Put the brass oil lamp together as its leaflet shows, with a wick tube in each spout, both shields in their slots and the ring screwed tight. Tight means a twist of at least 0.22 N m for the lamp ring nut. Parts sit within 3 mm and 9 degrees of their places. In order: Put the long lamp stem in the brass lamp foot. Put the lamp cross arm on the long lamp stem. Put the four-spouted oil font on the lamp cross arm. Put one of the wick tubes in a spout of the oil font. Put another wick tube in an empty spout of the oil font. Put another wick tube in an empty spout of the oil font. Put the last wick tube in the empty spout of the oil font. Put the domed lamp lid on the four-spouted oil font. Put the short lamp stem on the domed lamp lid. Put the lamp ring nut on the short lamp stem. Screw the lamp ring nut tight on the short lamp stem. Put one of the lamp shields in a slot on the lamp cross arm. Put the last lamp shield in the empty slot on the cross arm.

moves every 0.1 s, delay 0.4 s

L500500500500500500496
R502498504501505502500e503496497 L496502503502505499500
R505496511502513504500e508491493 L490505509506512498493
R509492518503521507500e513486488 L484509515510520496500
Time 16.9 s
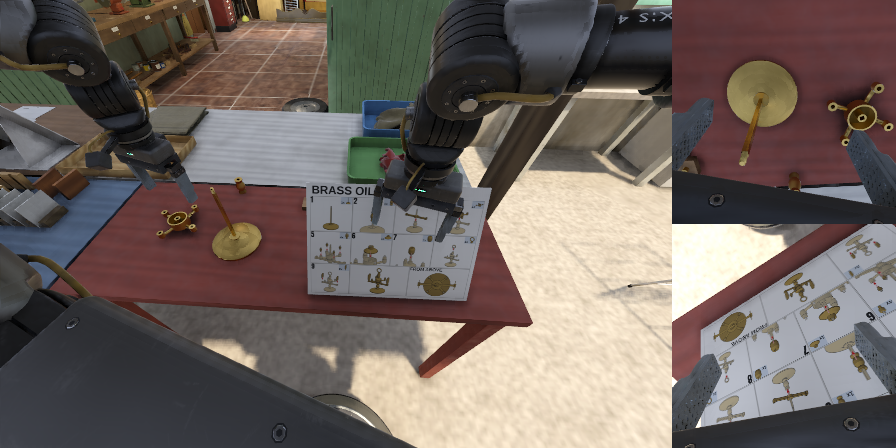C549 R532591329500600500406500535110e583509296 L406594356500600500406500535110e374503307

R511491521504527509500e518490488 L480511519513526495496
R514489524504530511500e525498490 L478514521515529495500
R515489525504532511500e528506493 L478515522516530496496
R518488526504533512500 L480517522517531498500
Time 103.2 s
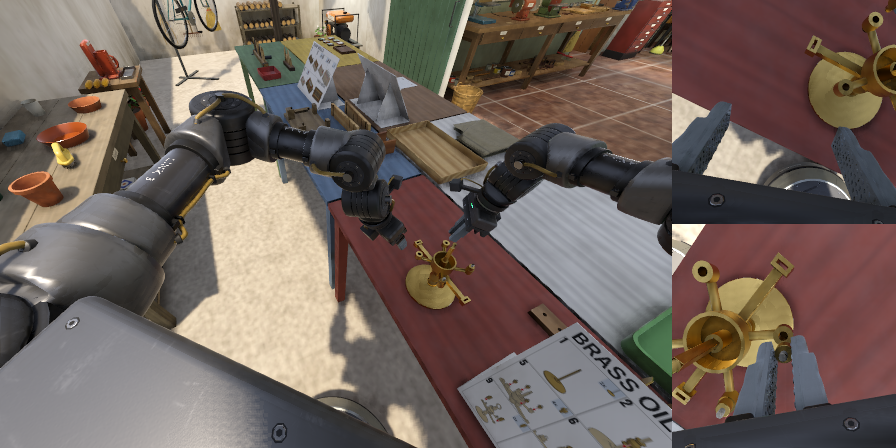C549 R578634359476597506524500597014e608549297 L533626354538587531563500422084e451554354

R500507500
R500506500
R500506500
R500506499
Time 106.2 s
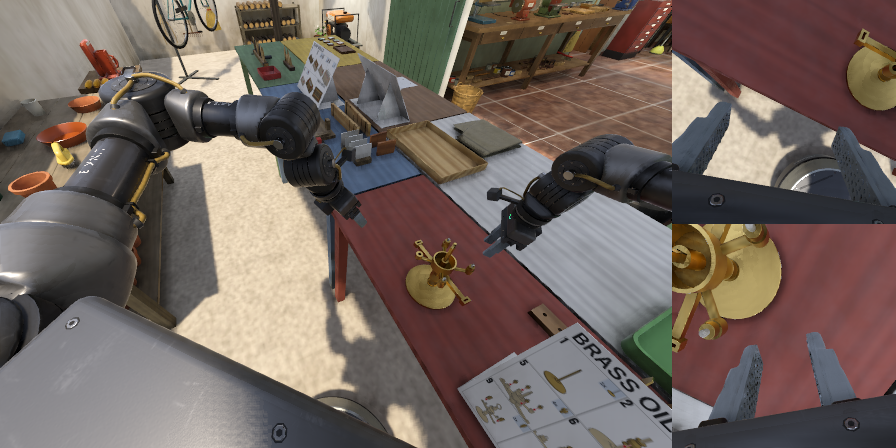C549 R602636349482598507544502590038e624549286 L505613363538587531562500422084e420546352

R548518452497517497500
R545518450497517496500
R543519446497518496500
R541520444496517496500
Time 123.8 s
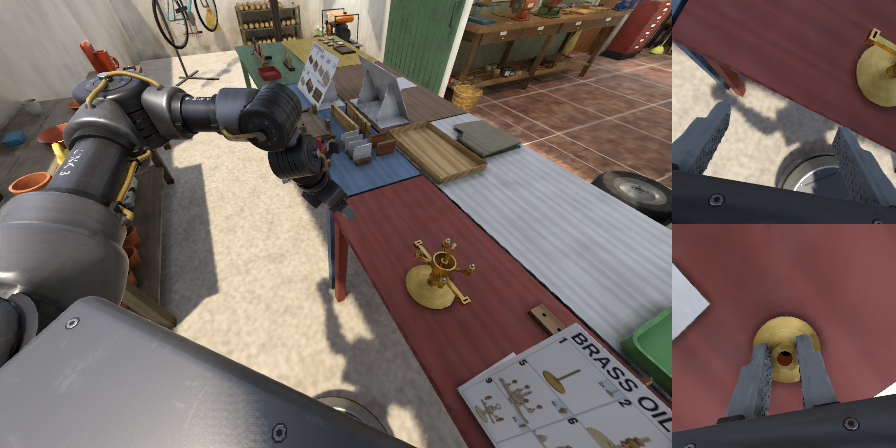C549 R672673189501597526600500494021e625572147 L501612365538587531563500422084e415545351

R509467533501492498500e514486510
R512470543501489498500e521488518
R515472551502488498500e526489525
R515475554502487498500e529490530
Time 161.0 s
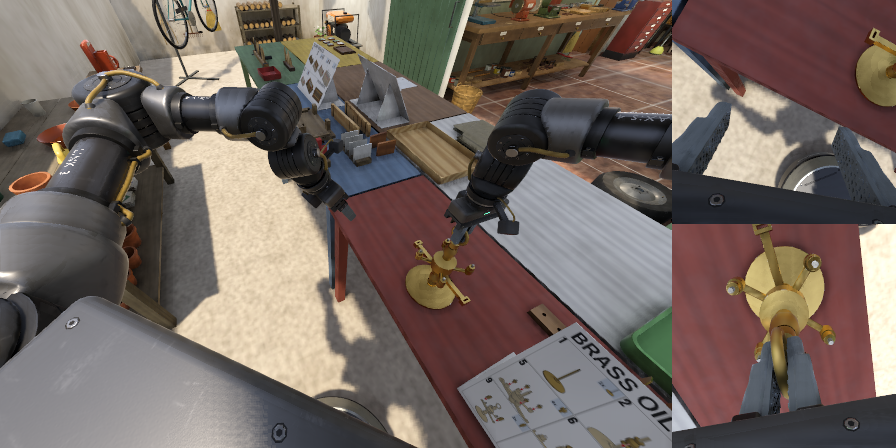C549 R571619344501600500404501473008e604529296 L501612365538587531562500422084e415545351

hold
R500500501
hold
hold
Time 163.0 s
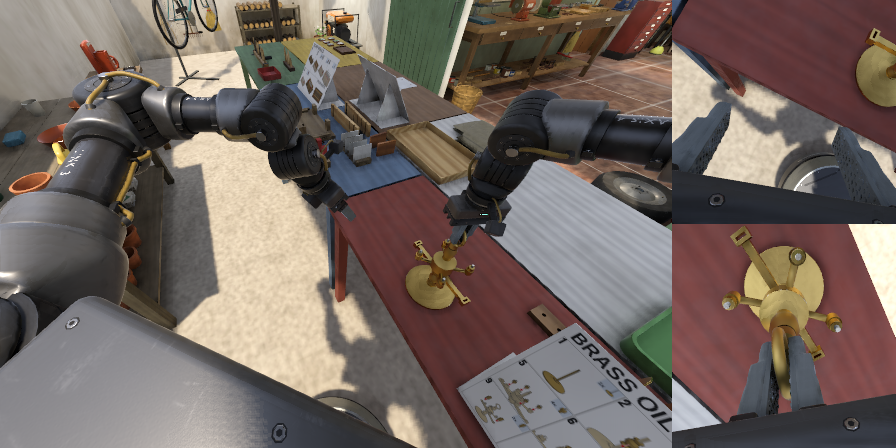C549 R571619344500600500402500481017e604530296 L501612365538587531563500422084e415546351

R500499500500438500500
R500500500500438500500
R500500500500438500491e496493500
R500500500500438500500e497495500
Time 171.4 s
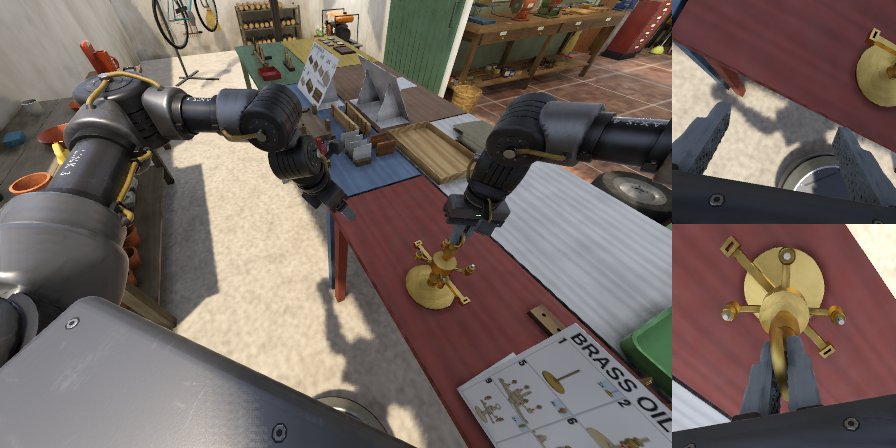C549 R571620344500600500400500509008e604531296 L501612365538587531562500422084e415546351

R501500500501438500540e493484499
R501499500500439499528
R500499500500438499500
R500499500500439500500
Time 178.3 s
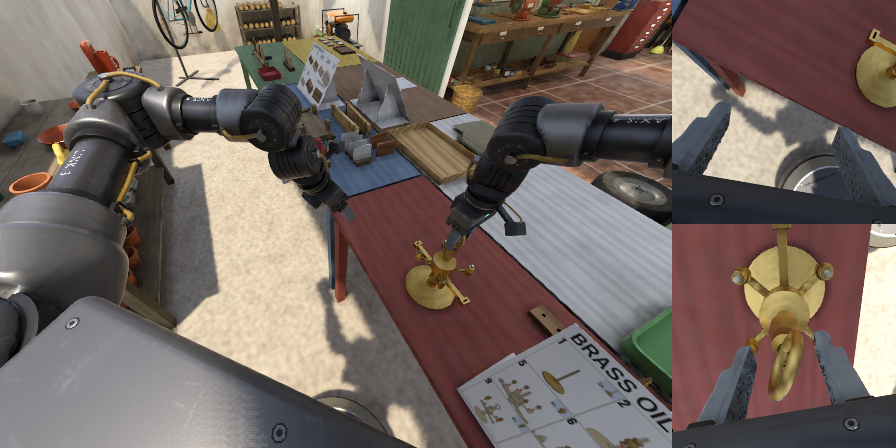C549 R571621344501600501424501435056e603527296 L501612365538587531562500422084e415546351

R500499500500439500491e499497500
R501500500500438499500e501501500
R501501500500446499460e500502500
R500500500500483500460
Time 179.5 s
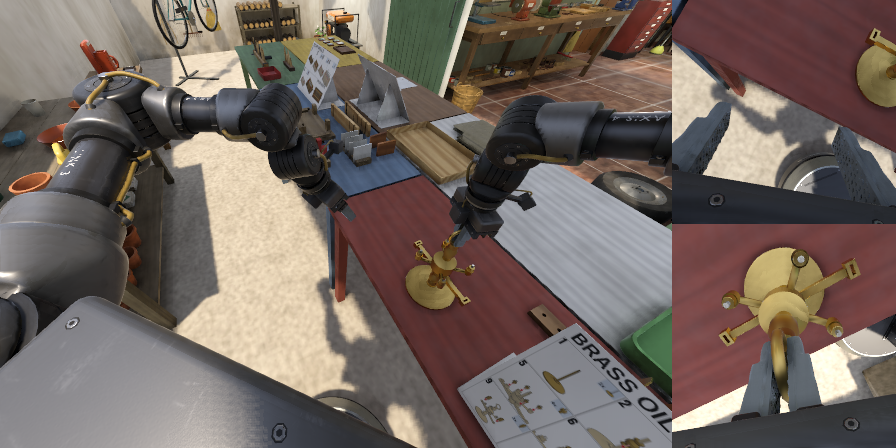C549 R571620343501600500503500400008e602526296 L501612365538587531563500422084e415546351

R500500500501562500500e503502499
R500500500501561500500e502499499
R500500500501558500500e503502499
R500500500501539500500e503502499
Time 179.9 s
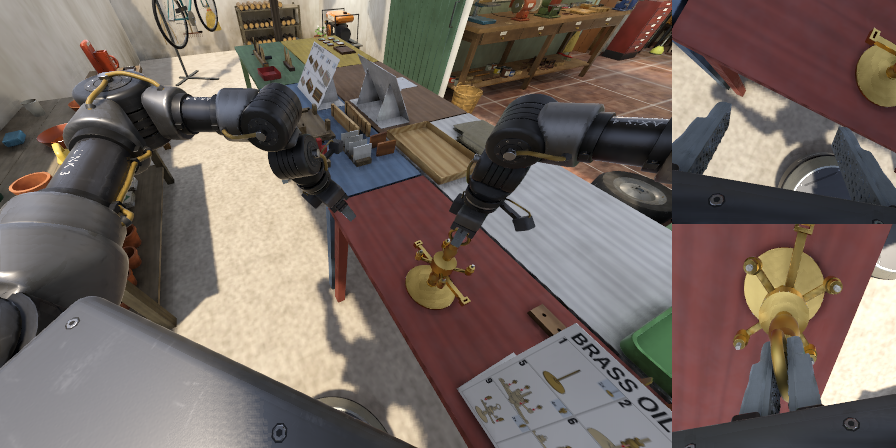C549 R571620343501600500429500430008e604530296 L501612365538587531563500422084e415546351

R501500500501518500500
hold
hold
hold
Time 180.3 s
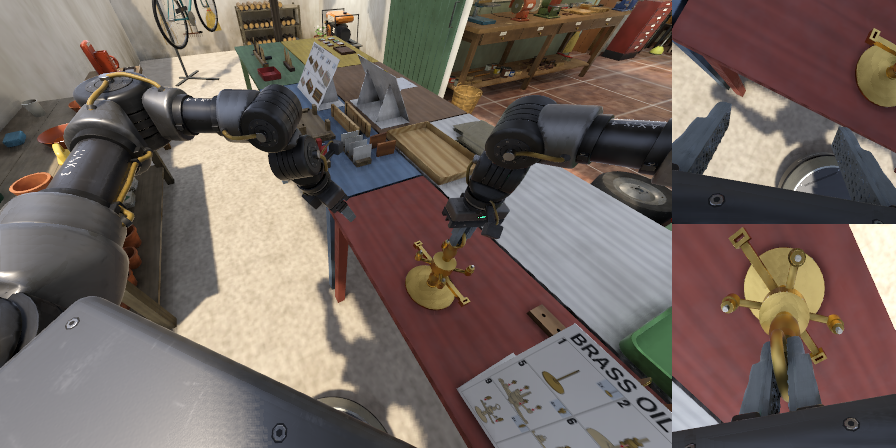C549 R571621344500600499400500501008e604531296 L501612365538587531562500422084e415546351

R500500500501477500540
R500500500501454500540
R500500500501440500540e495487498
R500500500501438500540e494485498
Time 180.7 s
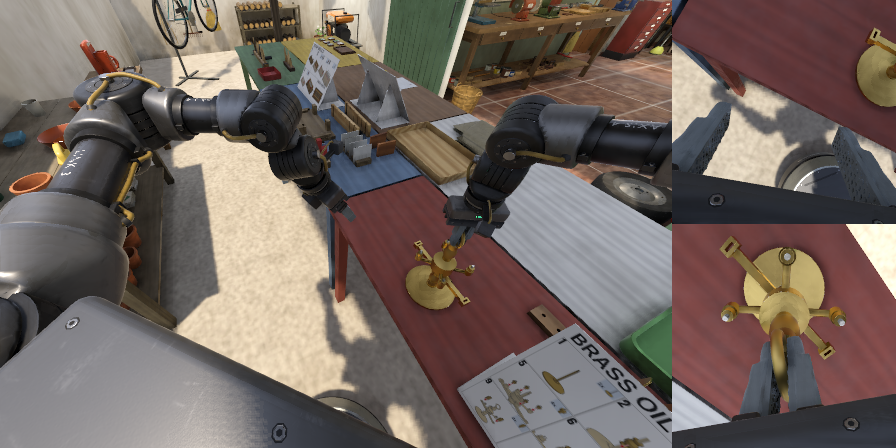C549 R571621344500600499400500509008e605532296 L501612365538587531562500422084e415546351

R500499500501439499532e493485499
R500499500500438499500e493486500
R500500499500438499500e492487500
R500501500500438500500e492487499
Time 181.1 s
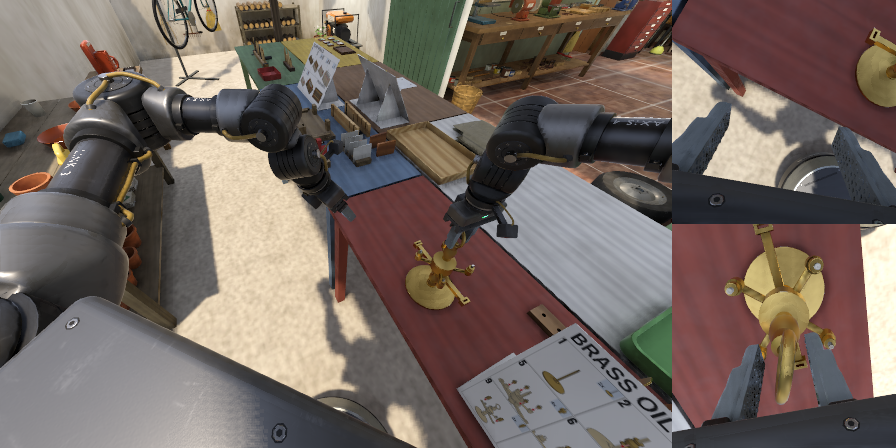C549 R571620344500600500412500453042e603529296 L501612365538587531563500422084e415545351

R500500500500439500500e495492499
R500500500500439500483e497495500
R500500500500439500500e500500500
R500500500500442500500e499499500
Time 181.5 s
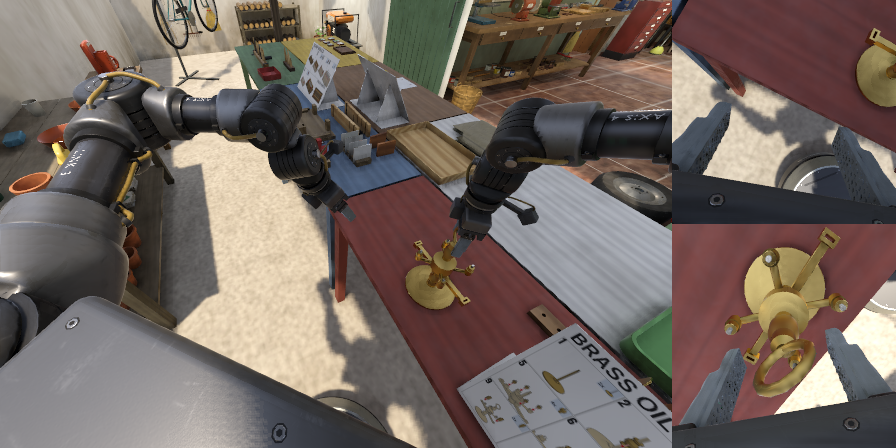C549 R571621343501600501465501406067e601524296 L501612365538587531562500422084e415546351

R500500500500461500500e498499500
R500499500500482499500e498498500
Re499500501
R500500500500500500500
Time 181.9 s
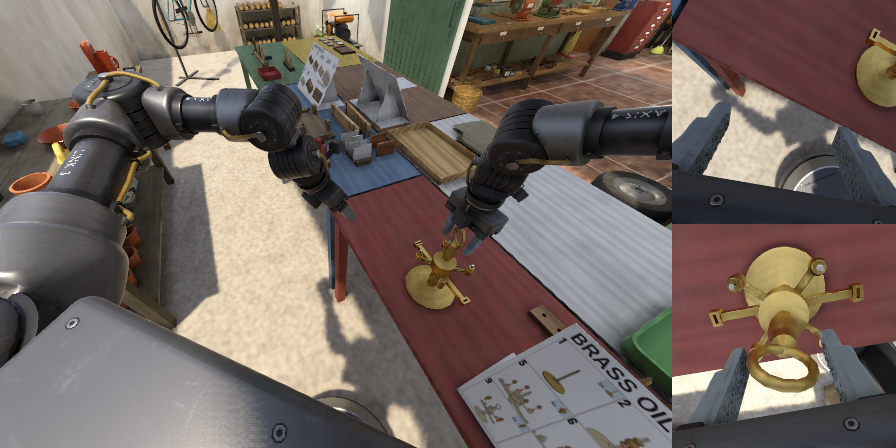C549 R571621343500600501544501410059e599521296 L501612365538587531562500422084e415546351

hold
hold
hold
hold
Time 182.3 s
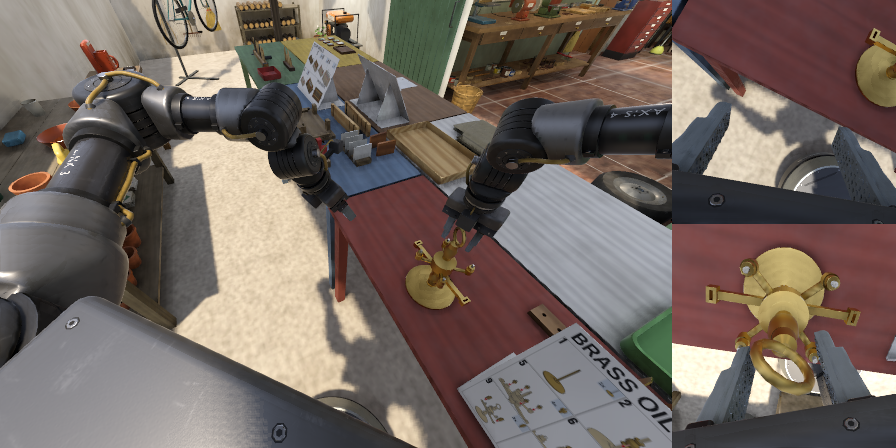C549 R571621343501600501573500431050e599521296 L501612365538587531562500422084e415546351

R499500499500511500460
R500500499500521500460
R500500500500528500460
R500499501500528500462
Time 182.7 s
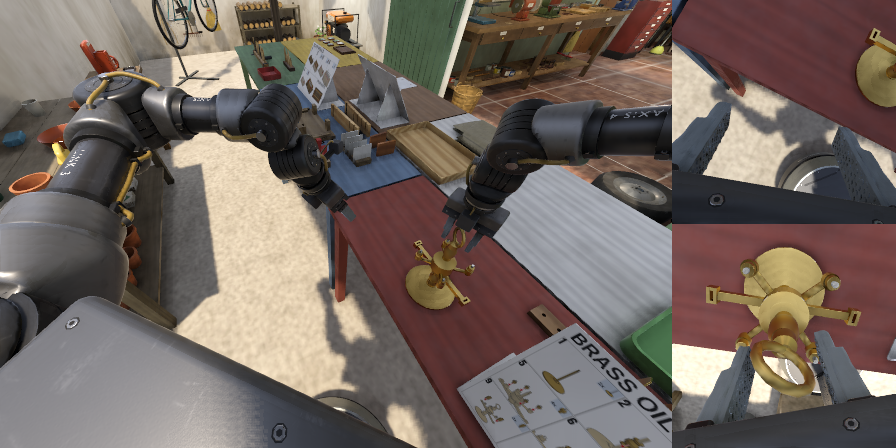C549 R571621344500600501573500431050e599521296 L501612365538587531562500422084e415546351

R500499500500529500500
R500500500500528500500
R500501500500528500500e503504500
R500501500501527500500
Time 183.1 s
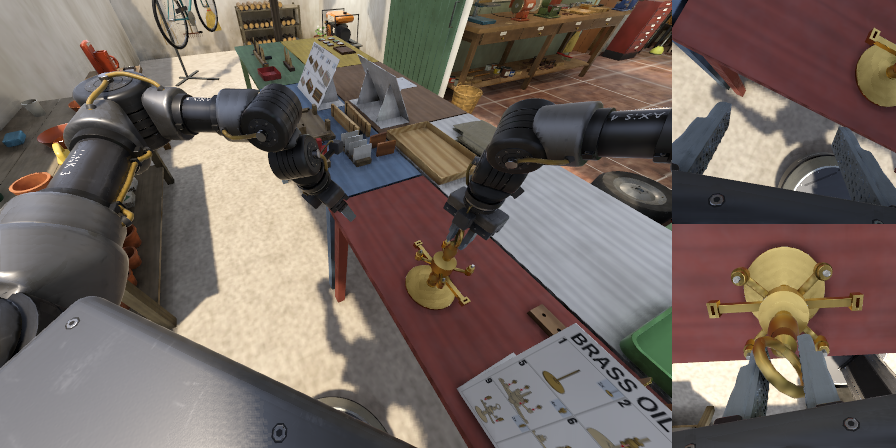C549 R571621344500600501552500414016e600523296 L501612365538587531562500422084e415546351

R500501500501522500500
R500501500500515500500
R500501500500511500500
R500500500500500500500
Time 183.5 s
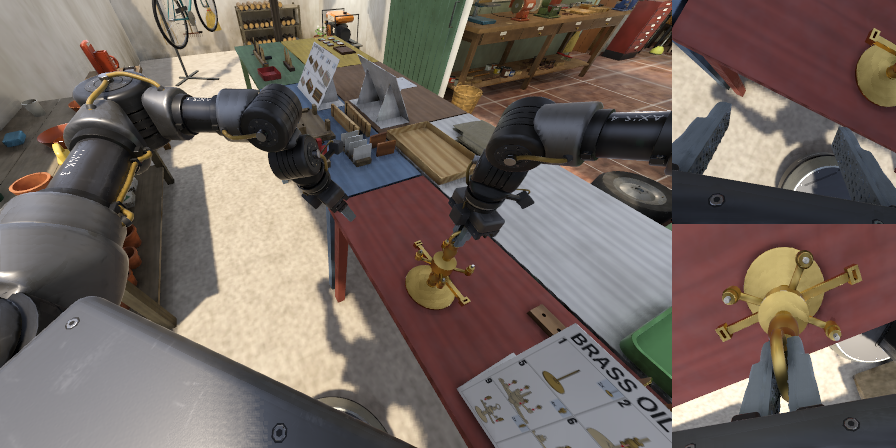C549 R571621344500600500517500401008e601525296 L501612365538587531562500422084e415546351

hold
hold
hold
hold
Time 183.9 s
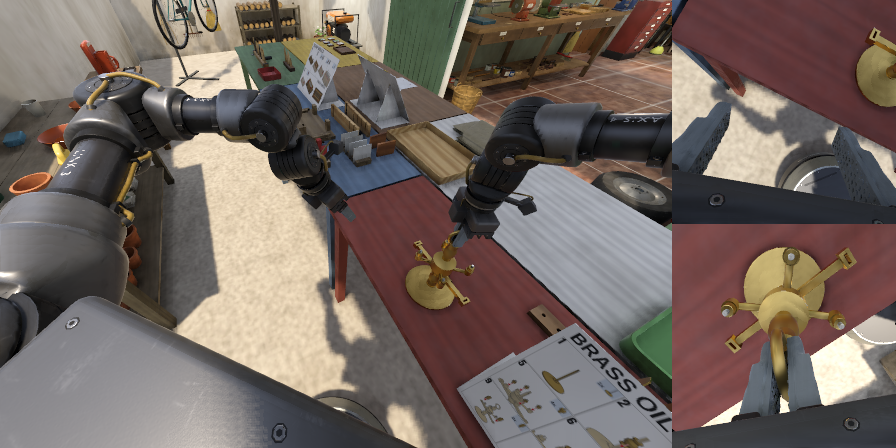C549 R571621344501600500497500400008e602526296 L501612365538587531563500422084e415546351

R500500500500500500500
R500500500500508500500
R500500500500517500500
R500500500500523500500
R500500500500523500500
R500500500500517500500
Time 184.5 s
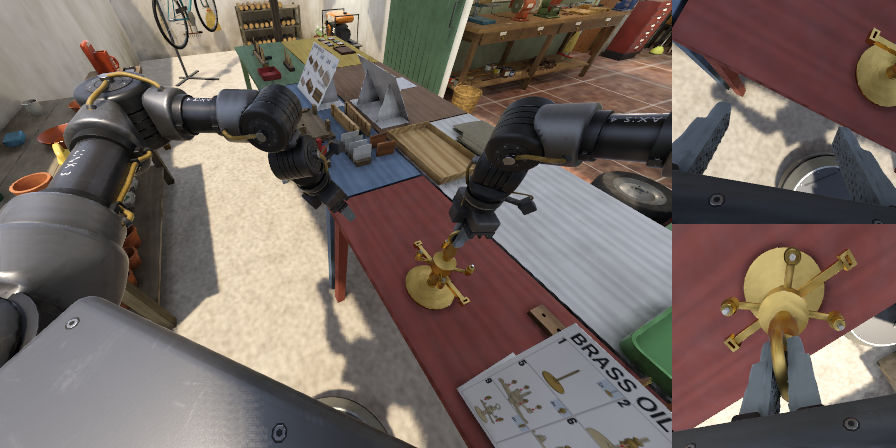C549 R571621344501600500501500400008e602526296 L501612365538587531563500422084e415546351

hold
hold
hold
R500500500500501500523
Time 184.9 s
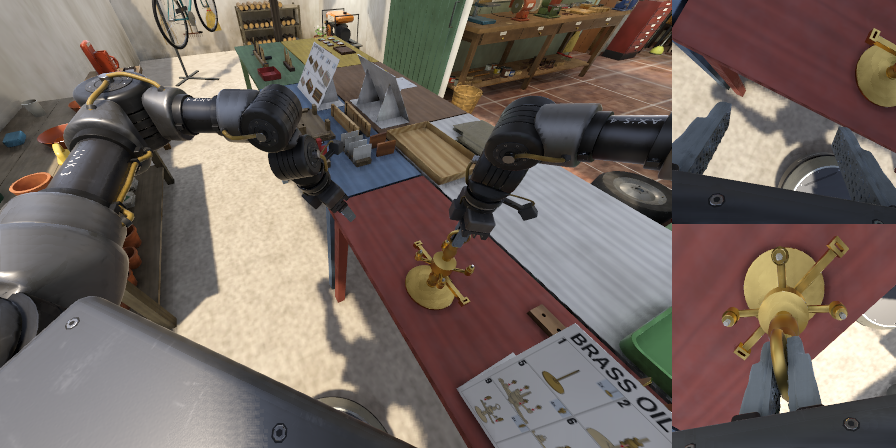C549 R571621344501600500477500403008e602528296 L501612365538587531563500422084e415546351

hold
hold
hold
hold
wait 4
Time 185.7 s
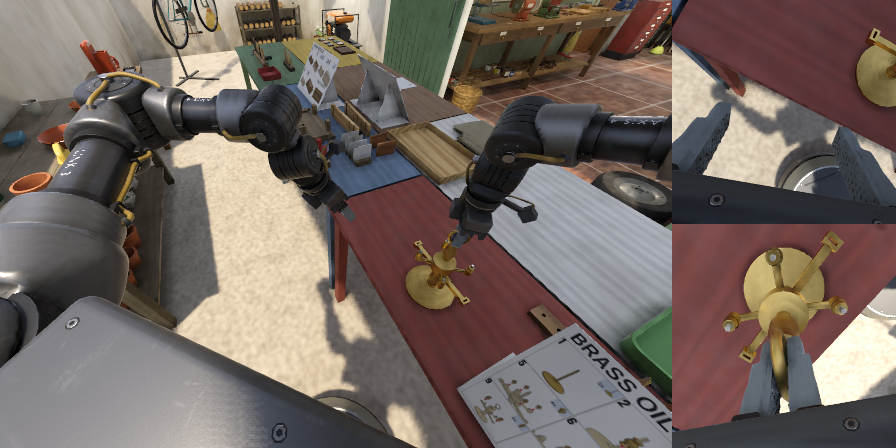C549 R571621344501600500471500404008e603528297 L501612365538587531563500422084e415546351

hold
R499494499
R499483499500499500500
R500471499500498500500
R502464499e498473492
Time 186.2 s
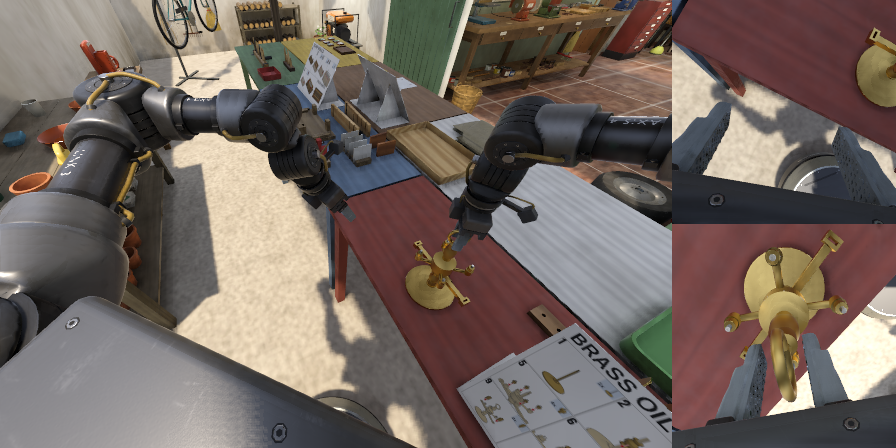C549 R571621344501600500470500405031e603528296 L501612365538587531563500422084e415546351

R515469496501497499500
R534483495502494498500
R553500491503491497500
R564511488504490497500
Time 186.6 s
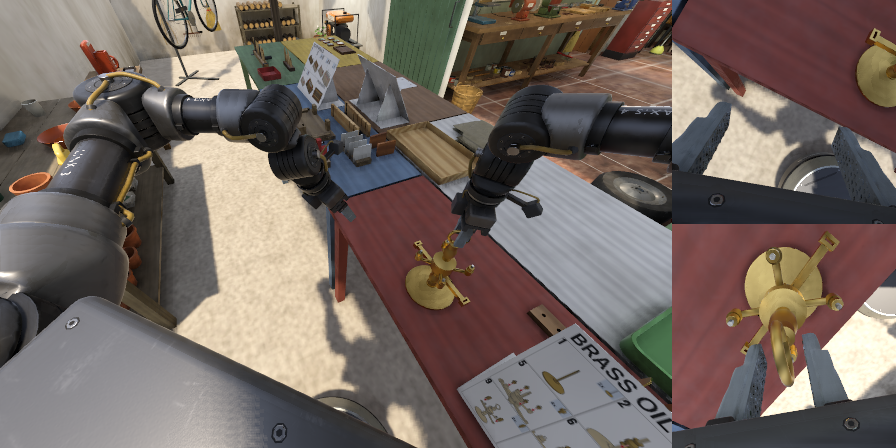C549 R571615343501600500471500404031e603525295 L501612365538587531563500422084e415546351

R567515483504489496500
R564516480504489496500e539504469
R560515477503489495500
R558517474502489495500
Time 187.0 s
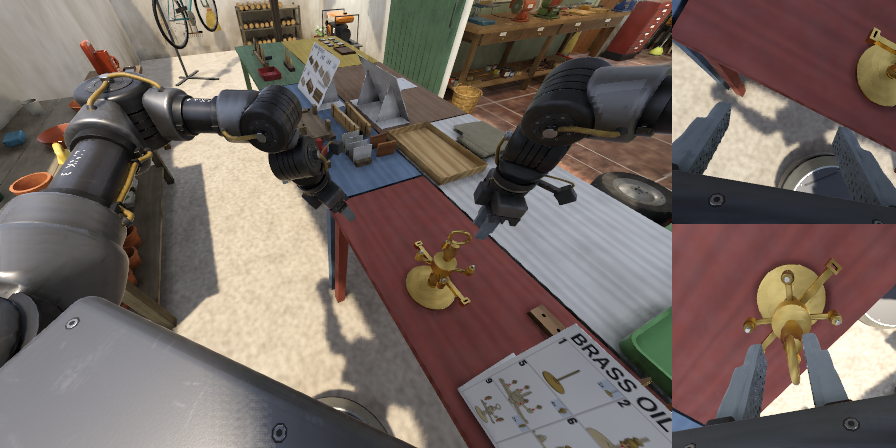C549 R579608342502600502477502403031e610519290 L501612365538587531562500422084e415546351

R557519471502489495500
R557522467501490495500e539523461
R556523463501490495500e538525458
R553524458500489495500e535527454
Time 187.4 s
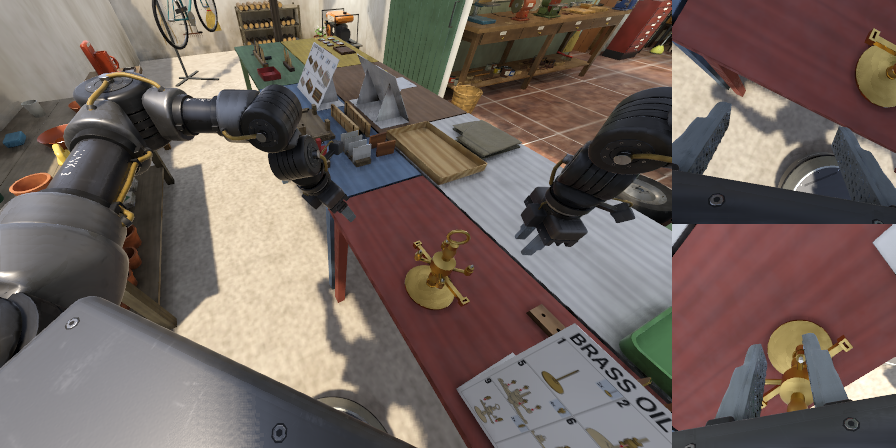C549 R603613336506599508491508401031e624520278 L501612365538587531562500422084e414546351

R550523454500489494500e531525451
R544522451499489494500e528527449
R540522449498490494500e524526448
R536526447498490495500e520524448
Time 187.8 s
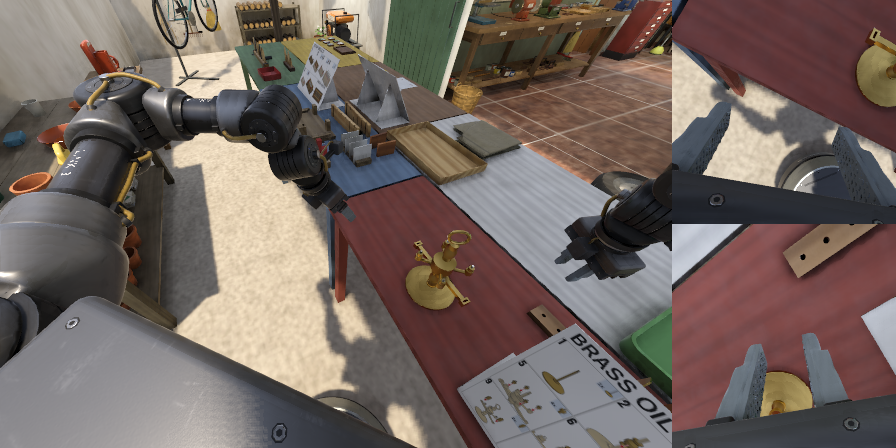C549 R626621325511599511506510401031e639528263 L501612365538587531562500422084e415546351

R532530446497490495500e516526448
R529531447497490495500e512526449
R524532450497490496500e508524454
R520529456497491496500e505521459
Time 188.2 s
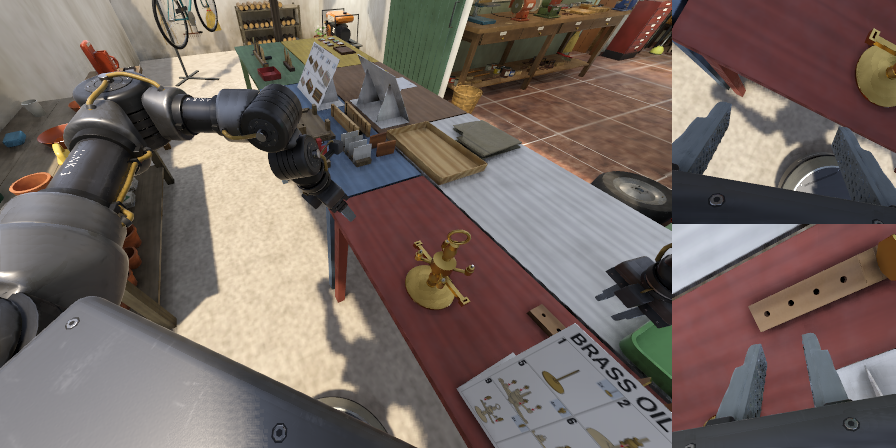C549 R646631305518598513523508403031e651537244 L501612365538587531562500422084e415546351

R513522467498494497500e502515470
R507512482e501510483
hold
hold
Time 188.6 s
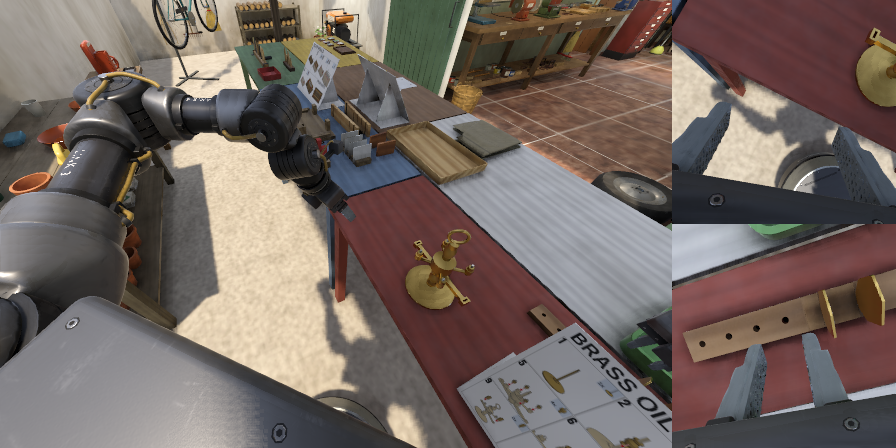C549 R658642284522597511536503407031e656547225 L501612365538587531563500422084e414546351

hold
hold
hold
R501513500
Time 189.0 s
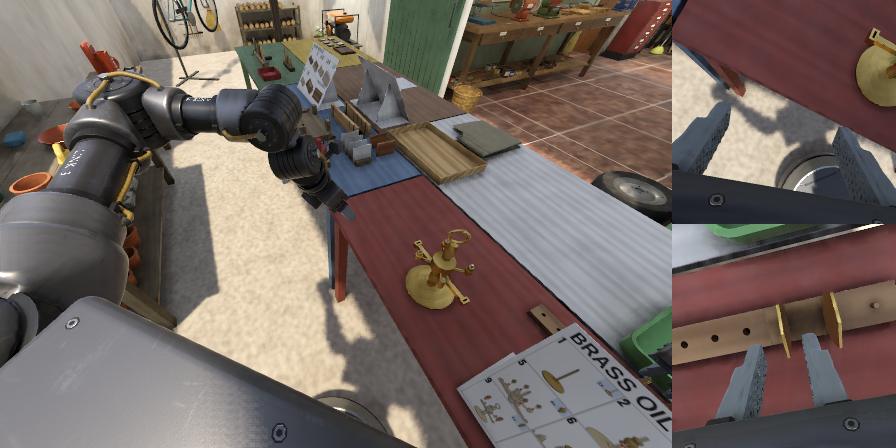C549 R662648276524597511541500409031e656551217 L501612365538587531563500422084e414546351

R503526500
R504532500
R505528502
R504522503
